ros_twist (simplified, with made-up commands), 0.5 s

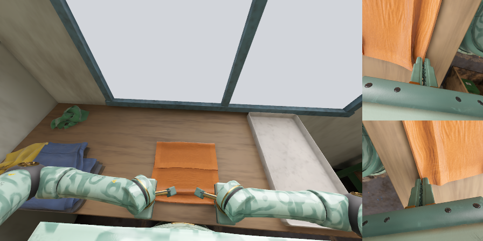R 224 -130 804, 10 0 -99, 99 -1 10, 3. L 225 122 804, 10 0 -100, -100 1 -10, 4. Base. Head 3 50. Camera 132 4 1403, 64 3 -77, 5 -100 0

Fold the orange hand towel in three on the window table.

right_twist: {linear: {x: 0.053, y: 0.006, z: 0.085}, angular: {x: 0.00, y: 0.07, z: 0.00}}
right_gripper: {position: 0.000}
left_twist: {linear: {x: 0.044, y: -0.004, z: 0.086}, angular: {x: -0.01, y: 0.06, z: 0.01}}
left_gripper: {position: 0.001}
cmd_vel: {linear: {x: 0.000, y: 0.000}, angular: {z: 0.000}}
head: {pan: 0.00, tilt: 0.00}
